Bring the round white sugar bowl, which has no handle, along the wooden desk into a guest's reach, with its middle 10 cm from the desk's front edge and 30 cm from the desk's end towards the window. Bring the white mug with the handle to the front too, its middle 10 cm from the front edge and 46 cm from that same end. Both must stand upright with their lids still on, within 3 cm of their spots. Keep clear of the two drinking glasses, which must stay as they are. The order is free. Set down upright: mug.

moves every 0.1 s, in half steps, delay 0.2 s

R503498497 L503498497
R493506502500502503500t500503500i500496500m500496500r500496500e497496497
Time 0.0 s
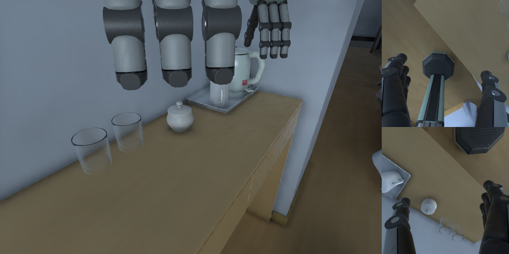C530 R538522386499600500516500401126t500425645i523574647m500574647r477574647e600441427 L494505297500600501484499599126t500576645i523426647m500426647r477426647e564429256

R479518508502506507500t500505500i500495500m500495500r500495500e495490493
R465534514502514513500e495484487
R450546519502520518500t500504500i500496500m500496500r500496500e488494495
R443552524504522522500t500500501i500501500m500501500r500501500e479516508
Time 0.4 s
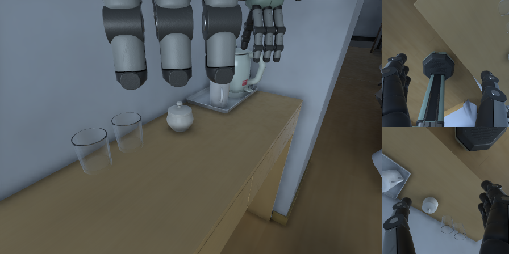C530 R533527388495600501510501401122t500429645i523569647m500569647r477569647e599439426 L494505297501600500484500599126t500576645i523426647m500426647r477426647e564430256

R442556522504524525500t500508502i500496501m500496501r500496501
R442556522504528528500t500500499i500499500m500499500r500499500
R443554521504528528500t500502500i500499500m500499500r500499500e467558527
R443556521504526528500t500510502i500494501m500494501r500494501e464558524
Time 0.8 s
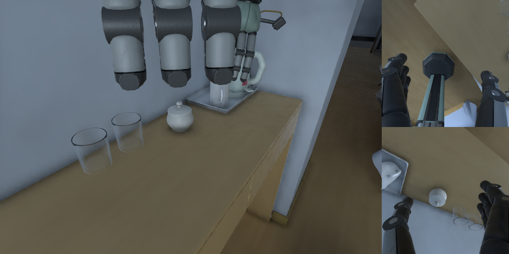C530 R521537392481598505494504400117t500432646i523567647m500567647r477567647e595442427 L493505297500600500484500599126t500576645i523426647m500426647r477426647e564430256

R441558520504526528500t500499499i500500499m500500499r500500499
R441560520504526528500t500504500i500498500m500498500r500498500
R441562520504524525500t500495498i500503499m500503499r500503499
R450558516504518520500
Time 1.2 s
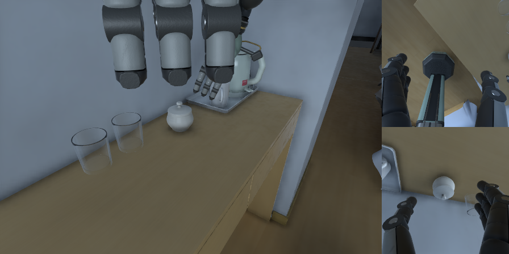C530 R508550397464592513473503404110t500436647i523564647m500564647r477564647e587452431 L494505297500600500484500599126t500576645i523426647m500426647r477426647e564429256

R464550513503512514500
R478532507500506508500
R493512502
hold
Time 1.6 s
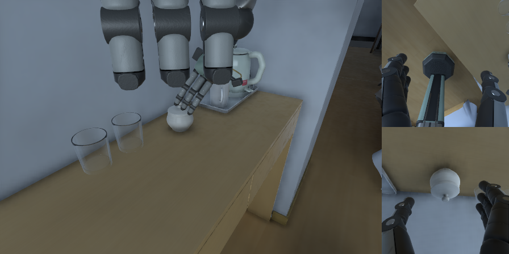C530 R498562401455587520461501408116t500432645i523566647m500566647r477566647e578459431 L493505297500600500484500599126t500576645i523426647m500426647r477426647e564429256

hold
hold
hold
hold
R503496497
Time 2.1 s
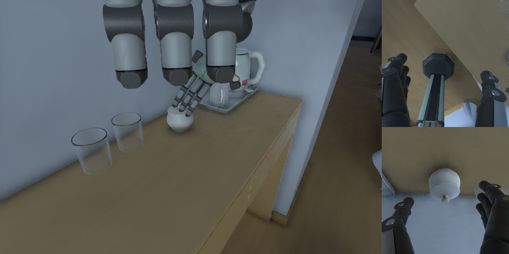C530 R498563401454587519461500408116t500432645i523566647m500566647r477566647e577461431 L494505297500600501484500599126t500576645i523426647m500426647r477426647e564429256

hold
L504498498
hold
hold
R494512503t500503500i500498500m500498500r500498500
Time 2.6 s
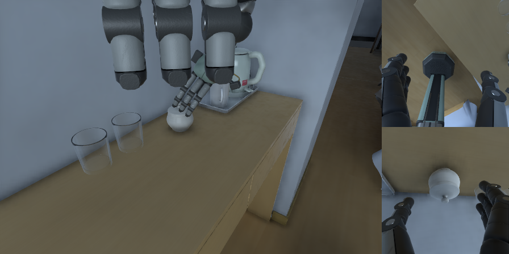C530 R498563401454587519461500408116t500432645i523566647m500566647r477566647e577461431 L494505297501600500484500599126t500576645i523426647m500426647r477426647e564429256

R486530506t500506500i500496500m500496500r500496500
R478546509t500505500i500496500m500496500r500496500
R475554512500500503500i500496500m500496500r500496500
R475552512t500502500i500497500m500497500r500497500
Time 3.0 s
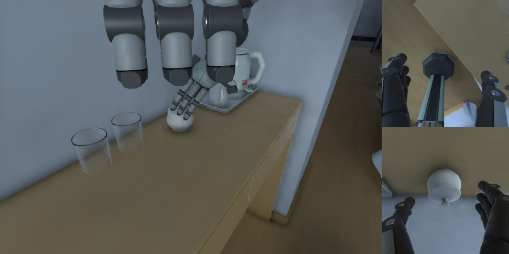C530 R495567402454587520461500408110t500436645i523563647m500563647r477563647e575462430 L494505297500600500484500599126t500576645i523426647m500426647r477426647e564429256

R479542511
R486532506t500505501i500497500m500497500r500497500
R490522505t500499500i500499500m500499500r500499500
R496510502t500501500
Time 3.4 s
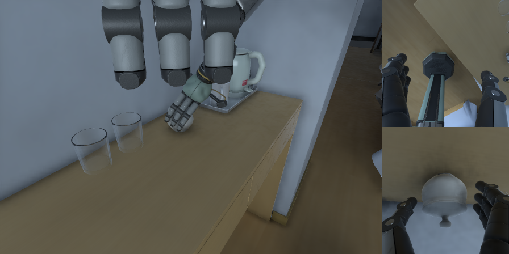C530 R490578405454586520461500408104t500438645i523560647m500560647r477560647e568465428 L493505297500600500484500599126t500576645i523426647m500426647r477426647e564429256

Rt500509501i500495501m500495501r500495501
Rt500500499i500501500m500501500r500501500
Rt500500499i500499500m500499500r500499500
Rt500500499i500497499m500497499r500497499
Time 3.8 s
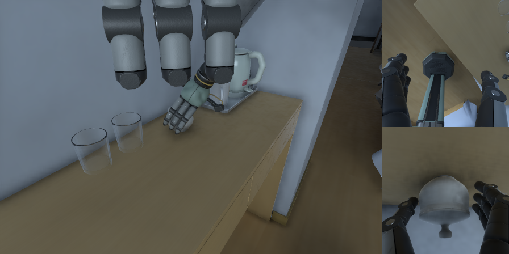C530 R489581406453586520461500408096t500443646i523557647m500557647r477557647e566467427 L494505297500600500484500599126t500576645i523426647m500426647r477426647e564429256

Rt500503499
Ri500496500m500496500r500496500
Rt500504500i500495500m500495500r500495500
Ri500495500m500495500r500495500
Rt500503500i500495500m500495500r500495500
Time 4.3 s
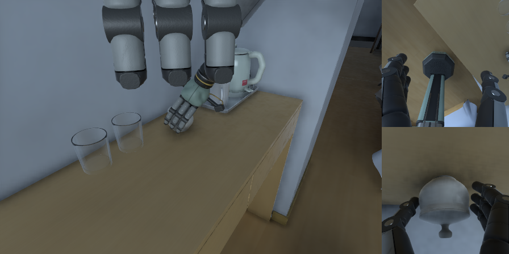C530 R489581406453586520461500408092t500444645i523554647m500554647r477554647e566467427 L494505297501600500484500599126t500576645i523426647m500426647r477426647e564429256

Rt500503500i500495500m500495500r500495500
Rt500504500i500495500m500495500r500495500
Rt500499500i500495500m500495500r500495500
Ri500495500m500500501r500495500
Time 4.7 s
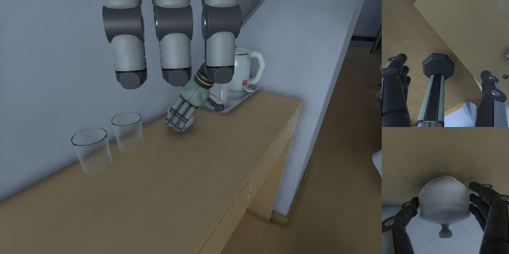C530 R489581406453586520461500408085t500446645i523547647m500549647r477547647e566467427 L494505297501600500484500599126t500576645i523426647m500426647r477426647e564429256

Ri500495500m500501500r500495500
Ri500495500r500495500
Ri500495500r500495500
Ri500499500r500495500
Rt500509500i500498500m500497500r500498500
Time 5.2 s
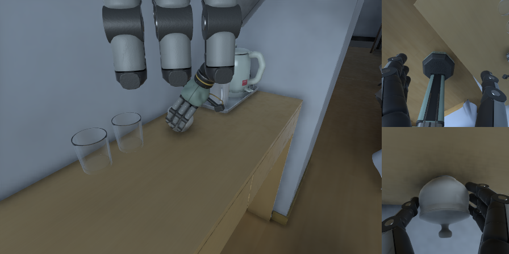C530 R489581406453586520461500408087t500445645i523542647m500549647r477541647e566467427 L494505297501600500484500599126t500576645i523426647m500426647r477426647e564429256

Rt500522499i500492499m500491500r500492499
Rt500533496i500485498m500485499r500486498
Rt500536495i500482497m500483499r500482497
Rt500536494i500480497m500481499r500480497
R501496499
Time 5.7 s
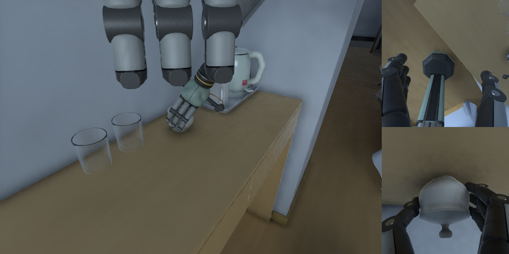C530 R489581406453586520461500408081t500449645i523541646m500548646r477540646e566467427 L494505297500600500484500599126t500576645i523426647m500426647r477426647e564429256

R501488499
R501476499
R501464499
R504460498
R504458498
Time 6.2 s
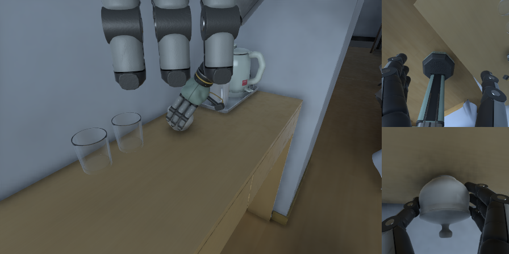C530 R488579406454586520461500408080t500449645i523541646m500547647r477540646e567466428 L493505297501600500484500599126t500576645i523426647m500426647r477426647e564429256

R504464498
R501478499
R501490499
hold
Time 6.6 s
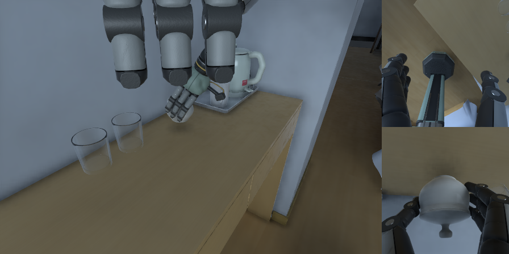C530 R489572406453586520461500408080t500449645i523541646m500547646r477540646e571464429 L494505297501600501484500599126t500576645i523426647m500426647r477426647e564429256

hold
hold
hold
hold
R504494498
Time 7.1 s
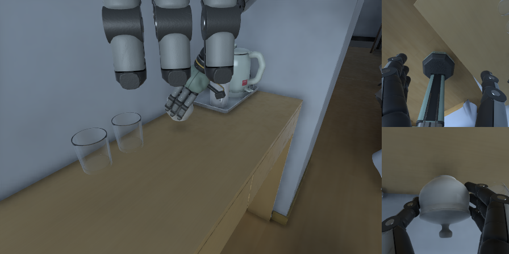C530 R488571406453586520461500408080t500449645i523541646m500547646r477540646e571464429 L494505297501600500484500599126t500576645i523426647m500426647r477426647e564429256

hold
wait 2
R503496479500496500500
R501496457500490500500
R500496438500484500500
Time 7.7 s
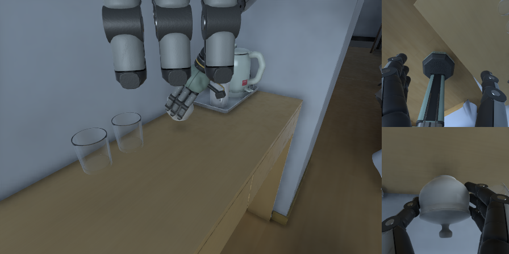C530 R489571406453586520461500408080t500449645i523541646m500547647r477540646e570463429 L494505297501600500484500599126t500576645i523426647m500426647r477426647e564429256

R501496425500480500500
R500496411500474500500
R498496398500468500500
R498496395500464500500
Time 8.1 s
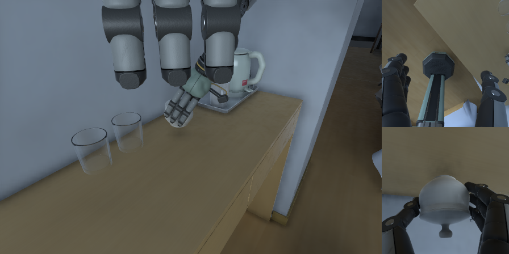C530 R488571391451586513474500404080t500449645i523541646m500547647r477540646e563460423 L493505297501600500484500599126t500576645i523426647m500426647r477426647e564429256

R498496393500462500500
R500498397500462500500
R498498395499462499500
R498496398499464499500
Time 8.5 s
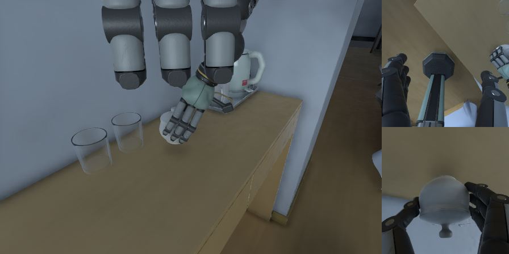C530 R487571368450587500500501400080t500449645i523541646m500547647r477540646e553456414 L494505297501600500484500599126t500576645i523426647m500426647r477426647e564429256

R497496400500464500500
R497498405500468500500
R499500415500472500500
R499504424499476501500
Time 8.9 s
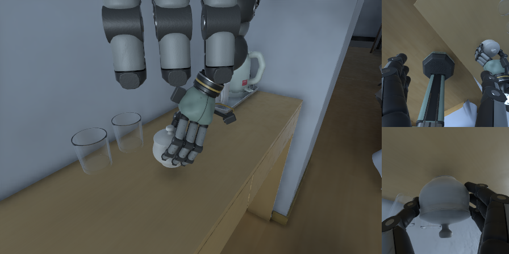C530 R487571348452587488524500403080t500449645i523541646m500547647r477540646e546455406 L494505297500600500484500599126t500576645i523426647m500426647r477426647e564429256

R500510432499482501500
R500516443500486500500
R501520455500490500500e475526474
R501522469e481540494
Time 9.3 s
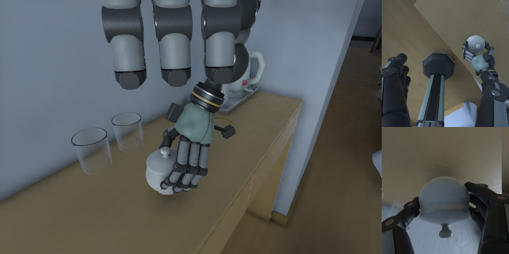C530 R486573331455587480541500409080t500449645i523541646m500547647r477540646e538456395 L494505297500600500484500599126t500576645i523426647m500426647r477426647e564429256

R502524483
R502518491
R503512497
R503504497
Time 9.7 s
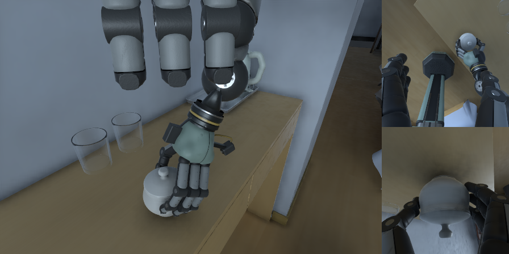C530 R486579324456587478545500411080t500449645i523541646m500547647r477540646e534462391 L493505297501600500484500599126t500576645i523426647m500426647r477426647e564429256

hold
R501500499
hold
R501496499
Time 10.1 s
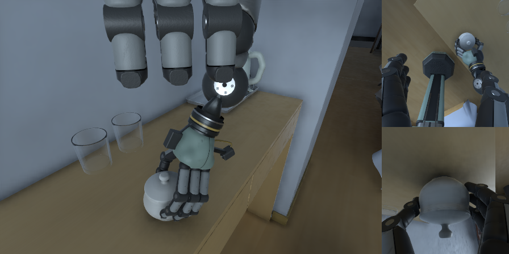C530 R486581324455587478545500411080t500449645i523541646m500547646r477540646e533463391 L494505297500600500484500599126t500576645i523426647m500426647r477426647e564429256

hold
hold
hold
hold
hold
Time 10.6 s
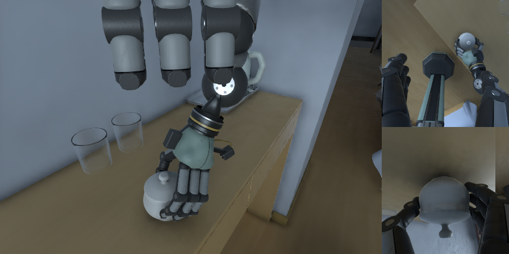C530 R486581324456587478545500411080t500449645i523541646m500547646r477540646e533463391 L494505297501600500484500599126t500576645i523426647m500426647r477426647e564429256

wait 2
Rt500534495i500481497m500483498r500482497
Rt500516499i500491499m500492500r500491499
Rt500499500i500500501m500500501r500500501
Ri500501500m500501500r500501500
hold
Rt500500501i500501500m500501500r500501500
Rt500499500i500501500m500502500r500501500
Rt500496500i500506500m500505500r500506500
Rt500493500i500514500m500508500r500513500
Ri500512500r500513500
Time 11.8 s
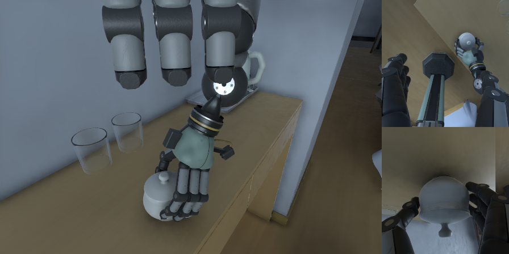C530 R486580324455587478545500411086t500446645i523544647m500550647r477542647e533463391 L494505297500600500484500599126t500576645i523426647m500426647r477426647e564429256

Rt500497500i500508500m500504500
Rt500501500m500500499
Rm500499500
hold
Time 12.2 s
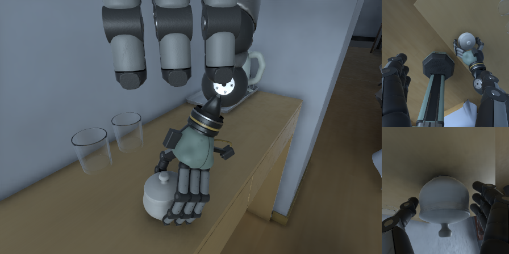C530 R486580324456587478545500411095t500443645i523556647m500556646r477555647e533463391 L494505297501600500484500599126t500576645i523426647m500426647r477426647e564429256

Ri500499500
R506488500t500497500i500503500m500503500r500503500
R509472502t500493500i500507500m500506500r500507500
R514448505t500490500i500510500m500510500r500510500
R519428509t500491500i500509500r500509500
R525418523500506500500
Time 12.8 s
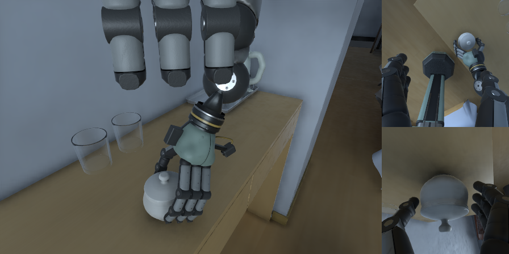C530 R486578324455587478545500411099t500441645i523558647m500558647r477558647e534461392 L493505297501600500484500599126t500576645i523426647m500426647r477426647e564429256

R532418542500516500500
R537432563500524500500
R539450579501530499500
R539464587501536499500
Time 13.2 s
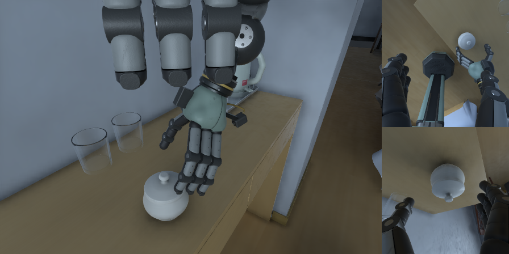C530 R491561330454587480541500409116t500432645i523567647m500566647r477567647e544451400 L494505297501600501484500599126t500576645i523426647m500426647r477426647e564429256

R538478589501536501500t500501500i500501500
R538486589501538501500t500506500i500497500m500496500r500497500
R535490586501538499500t500506500i500494500m500495500r500496500e544514543
R534492585503538500500i500491500r500496500
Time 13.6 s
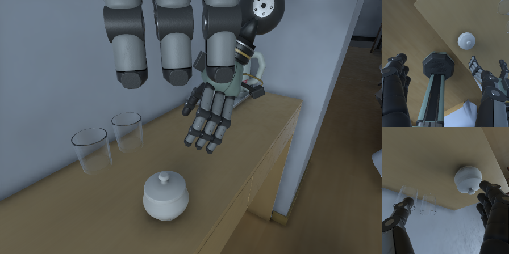C530 R500553351450586492514499401116t500432645i523568647m500566647r477567647e560448415 L494505297501600501484500599126t500576645i523426647m500426647r477426647e564429256

R535494583503538500500i500497500m500496500r500496500
R533494582501538499500t500501500i500497500m500496500r500496500
R532492581500538500500t500501500i500498500m500497500r500496500
R532492581501538501500t500502500
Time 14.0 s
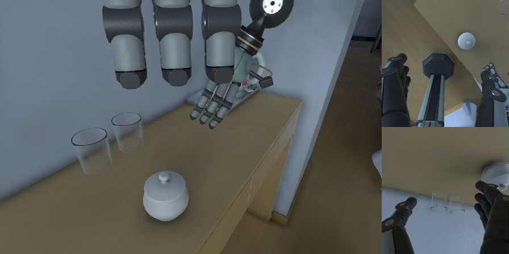C530 R506552367450587505490499401105t500438645i523560647m500561647r477562647e568451422 L494505297501600501484500599126t500576645i523426647m500426647r477426647e564429256

R532492581503538500500t500503501i500499500m500498500
R530492579503538500500t500512502i500494501m500493501r500494501e537496512
R532492581503538500500t500501500i500499500m500500499r500499500e540470501
R533490582503538500500t500506500i500497500m500497500r500497500e541456494
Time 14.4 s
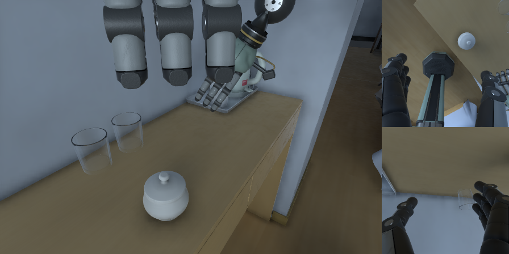C530 R513551385454587518463499407101t500439645i523558647m500558647r477559647e578458431 L494505297501600501484500599126t500576645i523426647m500426647r477426647e564429256

R535490583500538500500t500496499i500502499m500503500r500502499e545458492
R534492585500538500500e545470498
R535492589501538499500m500503500e543482501
R535496589501536499500e538486500
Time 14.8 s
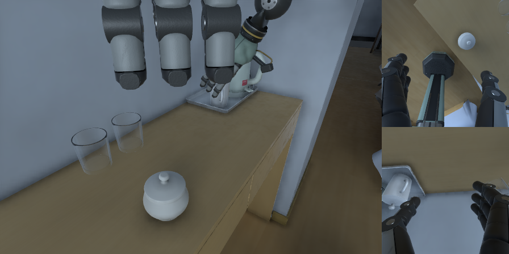C530 R520549406461587531436499423095t500443646i523556647m500556647r477556647e592449431 L494505297501600501484499599126t500576645i523426647m500426647r477426647e564429256

R534498593501536501500e538484497
R531504591501534501500e530488497
R527510587500530500500e518496501
R519520571500522500500e507506504
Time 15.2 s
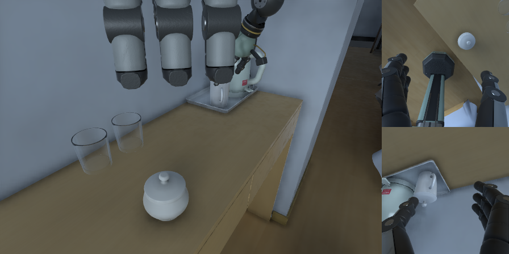C530 R526549424470587540419499441099t500441645i523558647m500558647r477558647e599446430 L494505297501600500484500599126t500576645i523426647m500426647r477426647e564430256

R508526551501512499500
R503522530501506499500
hold
hold
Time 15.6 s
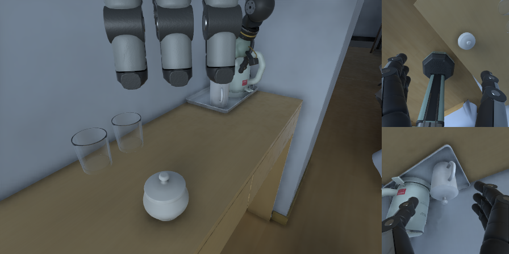C530 R530553440478587544410500455100t500441645i523558647m500558647r477558647e601447431 L494505297501600501484500599126t500576645i523426647m500426647r477426647e564430256

hold
hold
hold
hold
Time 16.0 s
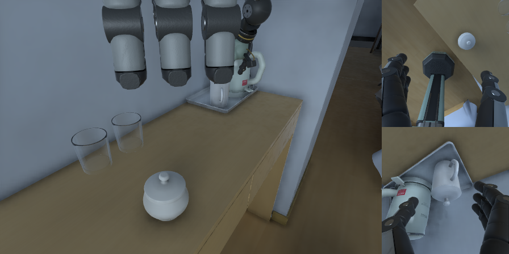C530 R530555442478587545410500456100t500441645i523558647m500558647r477558647e601448431 L494505297500600501484500599126t500576645i523426647m500426647r477426647e564429256

R499500499
hold
hold
R503500500
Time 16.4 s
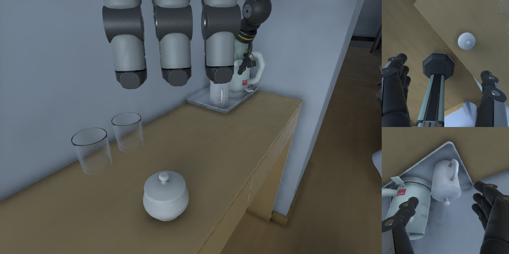C530 R529555442478587545410500456100t500441645i523558647m500558647r477558647e601448431 L494505297500600500484500599126t500576645i523426647m500426647r477426647e564430256

R500514506
R495530514t500503500i500498500m500499500r500498500
R491546524500502503500t500506500i500495500m500495500r500495500
R490554526r500495500
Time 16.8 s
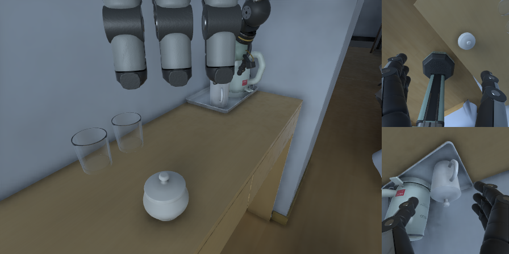C530 R529556442478587545410500456100t500441645i523558647m500558647r477558647e600449432 L494505297500600501484500599126t500576645i523426647m500426647r477426647e564429256

R491552524i500496500m500495500r500496500
R492544520m500499500
R494532516t500511501i500494501m500495501r500494501
R496522510t500499500i500499500m500499500r500499500
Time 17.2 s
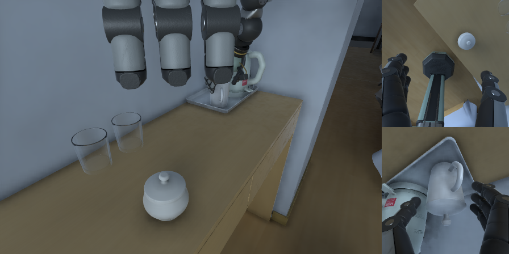C530 R526568448478587545410499457090t500446645i523553647m500554647r477553646e597457435 L493505297501600500484500599126t500576645i523426647m500426647r477426647e564430256

R500512506t500501500i500498500m500498500r500497500
Rt500496499i500502499m500501499r500502499
Rr500501500
Rt500500499i500499500m500499500r500498500
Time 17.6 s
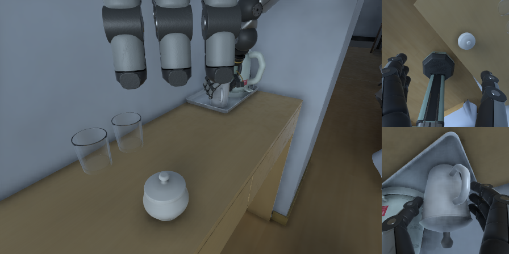C530 R525574451478587545410499457085t500448646i523550647m500551647r477551647e595461436 L494505297500600501484500599126t500576645i523426647m500426647r477426647e564429256

Rt500504500i500494500m500495500r500494500
Rt500506500r500495500
Ri500495500m500495500r500495500
Ri500495500m500495500r500495500
Ri500495500m500495500r500495500
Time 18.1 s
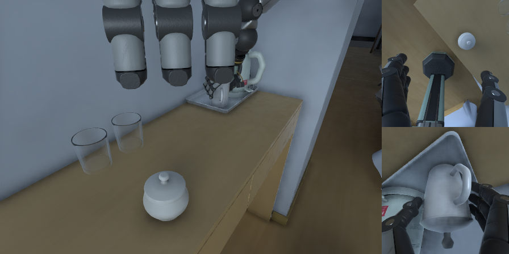C530 R525574451478586545410499457081t500449645i523547646m500548646r477547646e595461436 L494505297500600500484500599126t500576645i523426647m500426647r477426647e564429256

Rt500502500i500495500m500495500r500495500
Rt500503500i500495500m500495500r500495500
Rt500504500i500495500m500495500r500495500
Rt500504500i500495500m500500501r500495500
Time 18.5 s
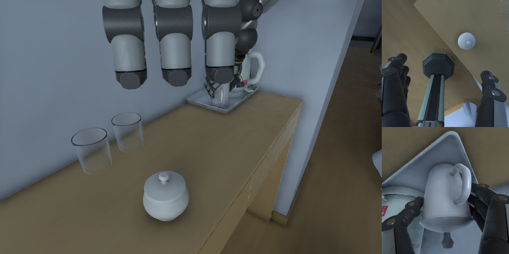C530 R525574451478586545410499457073t500453645i523542646m500543646r477541646e595461436 L494505297501600500484500599126t500576645i523426647m500426647r477426647e564429256

Rt500505500i500495500m500501500r500495500
Rt500499500i500495500r500495500
Rt500501500i500499500r500499500
Rt500512499i500495500m500494500r500494500
Rt500525496i500489499m500487499r500489499
Rt500533492i500484497m500483498r500484497
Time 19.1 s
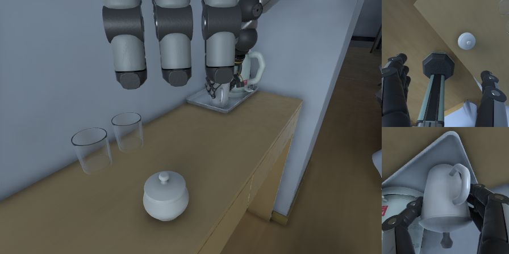C530 R525574451478586545410499457071t500454645i523537647m500543647r477537647e595461436 L494505297501600500484500599126t500576645i523426647m500426647r477426647e564429256

hold
Rt500532492i500482496m500482497r500481496
R501496499
R501488499
R501476499
R503464497
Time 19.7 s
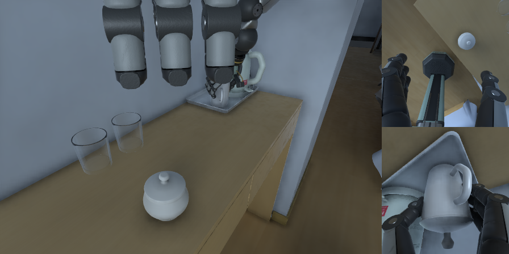C530 R525574451478587545410499457065t500458645i523536646m500541647r477536647e595461436 L494505297501600500484500599126t500576645i523426647m500426647r477426647e564429256

R504460496
R503458497
R501464499
R501478499
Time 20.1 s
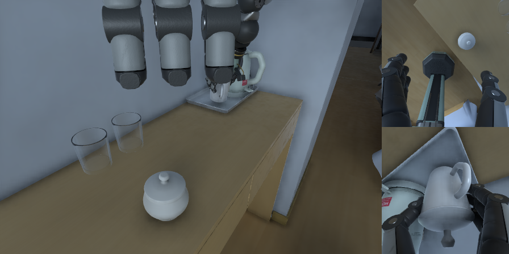C530 R525567451478586545410499457065t500458645i523535646m500541647r477535646e597457435 L494505297501600500484500599126t500576645i523426647m500426647r477426647e564429256

hold
hold
hold
hold
